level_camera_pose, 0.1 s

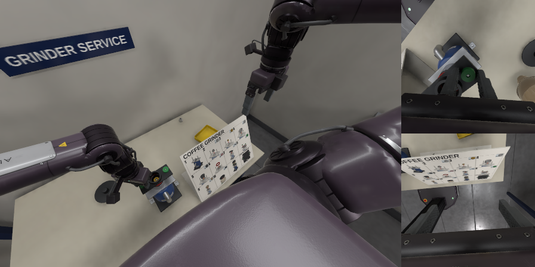R 192 287 366, 0 100 0, 79 0 62, 110. L -231 536 180, 0 100 0, -99 0 16, 32. Base. Camera 751, 0 77 64, 100 0 0
R548572341500600500579500562110 L442634295500600500401500516032 B500500500

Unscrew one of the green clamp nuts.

L442633295500600500421500562032
